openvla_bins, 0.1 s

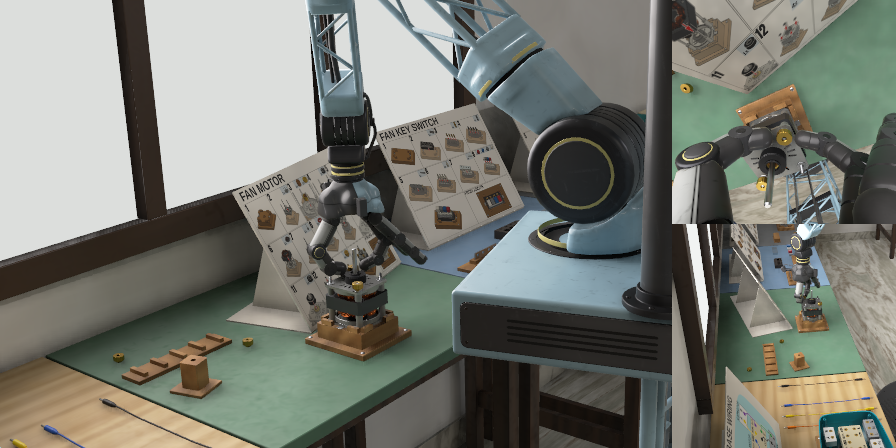R 32 87 1828, 5 96 28, 93 -15 34, 26, tips 0 -26 158, 30 125 157, 0 23 160, -30 124 157. Base. Camera 1524, -6 -96 -29

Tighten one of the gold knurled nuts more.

128 128 128 128 128 128 44 128 128 128 128 128 128 128 128 128 128 128 128 128 128 128
